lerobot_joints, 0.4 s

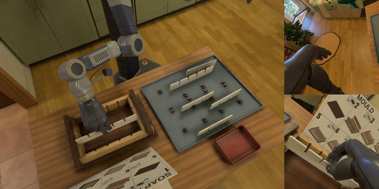R joints 44 37 44 83 12 -86 -55, 329 -650 120, 12 -5 -99, 86 -50 13, 0, tips 16 42 123, 23 56 124, 6 55 125, -10 43 56, -22 42 51. L joints -12 41 -4 110 -8 -115 10, 493 113 266, 0 0 -100, -100 0 0, 96, tips 15 12 123, 21 -106 124, 4 -106 125, -13 -107 122, -28 -104 102. Torso joints 671. Base. Camera 603 -761 759, -32 40 -86, 83 55 -5
{"right_j1.pos": 44.0, "right_j2.pos": 37.5, "right_j3.pos": 44.4, "right_j4.pos": 83.0, "right_j5.pos": 11.7, "right_j6.pos": -86.3, "right_j7.pos": -55.3, "right_grip.pos": 0, "right_thumb_x.pos": 15.7, "right_thumb_y.pos": 41.6, "right_thumb_z.pos": 122.9, "right_index_x.pos": 23.4, "right_index_y.pos": 55.9, "right_index_z.pos": 124.5, "right_middle_x.pos": 6.2, "right_middle_y.pos": 55.1, "right_middle_z.pos": 124.7, "right_ring_x.pos": -10.0, "right_ring_y.pos": 42.9, "right_ring_z.pos": 55.9, "right_little_x.pos": -22.1, "right_little_y.pos": 42.4, "right_little_z.pos": 50.9, "left_j1.pos": -12.3, "left_j2.pos": 40.9, "left_j3.pos": -3.6, "left_j4.pos": 110.4, "left_j5.pos": -7.8, "left_j6.pos": -115.2, "left_j7.pos": 10.1, "left_grip.pos": 100, "left_thumb_x.pos": 15.0, "left_thumb_y.pos": 12.0, "left_thumb_z.pos": 123.1, "left_index_x.pos": 21.1, "left_index_y.pos": -105.7, "left_index_z.pos": 124.2, "left_middle_x.pos": 4.0, "left_middle_y.pos": -106.2, "left_middle_z.pos": 125.3, "left_ring_x.pos": -12.6, "left_ring_y.pos": -106.9, "left_ring_z.pos": 121.5, "left_little_x.pos": -28.2, "left_little_y.pos": -104.4, "left_little_z.pos": 102.2, "t1.pos": 671.2, "forward.pos": 0.0, "left.pos": 0.0, "turn_left.pos": 0.0}

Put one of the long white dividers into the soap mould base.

{"right_j1.pos": 42.6, "right_j2.pos": 35.6, "right_j3.pos": 44.1, "right_j4.pos": 83.7, "right_j5.pos": 11.4, "right_j6.pos": -84.0, "right_j7.pos": -55.5, "right_grip.pos": 0, "right_thumb_x.pos": 17.6, "right_thumb_y.pos": 57.1, "right_thumb_z.pos": 116.7, "right_index_x.pos": 22.2, "right_index_y.pos": 47.7, "right_index_z.pos": 121.3, "right_middle_x.pos": 5.3, "right_middle_y.pos": 47.0, "right_middle_z.pos": 120.4, "right_ring_x.pos": -10.1, "right_ring_y.pos": 43.2, "right_ring_z.pos": 55.9, "right_little_x.pos": -21.7, "right_little_y.pos": 42.4, "right_little_z.pos": 50.8, "left_j1.pos": -12.3, "left_j2.pos": 40.9, "left_j3.pos": -3.6, "left_j4.pos": 110.4, "left_j5.pos": -7.8, "left_j6.pos": -115.2, "left_j7.pos": 10.1, "left_grip.pos": 100, "left_thumb_x.pos": 15.0, "left_thumb_y.pos": 12.0, "left_thumb_z.pos": 123.1, "left_index_x.pos": 21.1, "left_index_y.pos": -105.7, "left_index_z.pos": 124.2, "left_middle_x.pos": 4.0, "left_middle_y.pos": -106.2, "left_middle_z.pos": 125.3, "left_ring_x.pos": -12.6, "left_ring_y.pos": -106.9, "left_ring_z.pos": 121.5, "left_little_x.pos": -28.2, "left_little_y.pos": -104.4, "left_little_z.pos": 102.2, "t1.pos": 671.2, "forward.pos": -0.2, "left.pos": 0.0, "turn_left.pos": 0.0}
